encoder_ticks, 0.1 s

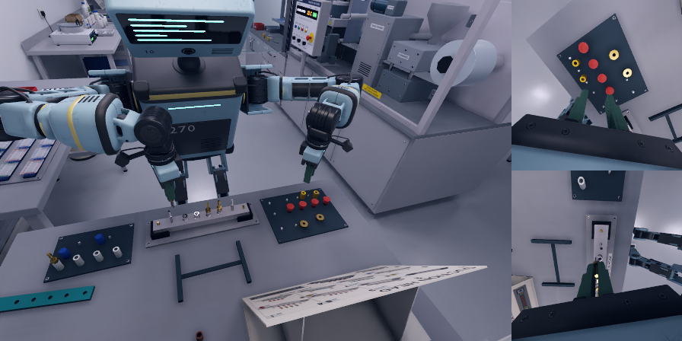R joints 136 33 -98 114 -74 86 -26, 430 -112 172, 0 0 -100, -97 -25 0, 7. L joints 134 66 -100 118 -81 92 -83, 433 319 152, 0 0 -100, 71 -70 0, 32. Torso joints 408. Base. Camera 947 -57 657, -73 27 -63, 30 95 6
3591,2421,934,3341,1203,3029,1757,7,3568,2794,915,3392,1128,3098,1107,32,408,0,0,2048

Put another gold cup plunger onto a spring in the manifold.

3566,2346,934,3323,1183,3005,1813,0,3569,2794,916,3392,1129,3098,1108,32,408,0,0,2048
